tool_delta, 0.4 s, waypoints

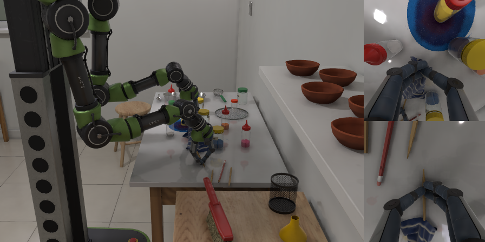R 74 712 1361, 1 100 0, -96 1 -28, 0, tips 0 -7 143, 12 7 146, -12 7 146. L 28 642 1652, 0 100 0, 91 0 42, 0, tips 0 2 141, 12 -3 143, -12 -7 145. Base. Camera 728, 0 37 93, 100 1 0

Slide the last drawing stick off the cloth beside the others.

R501502506499500500500t500502499i500497499m500498500 L499501491500500500500t500488494i500509496m500515493 B500500500
